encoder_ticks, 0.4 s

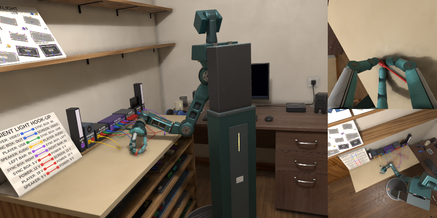R joints -57 19 97 76 -90 116, 143 455 840, -46 39 -80, 62 -50 -61, 21, tips 0 -19 153, 16 9 152, -16 9 152. Torso joints 575. Base. Camera -1232 844 1426, 89 -38 -25, -41 -91 -9
1398,2261,3154,2909,1027,3372,21,0,-19,153,16,9,152,-16,9,152,575,0,0,2048

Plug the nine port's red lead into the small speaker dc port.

1399,2260,3152,2908,1028,3369,0,0,-19,153,2,1,145,-1,0,144,575,0,0,2048
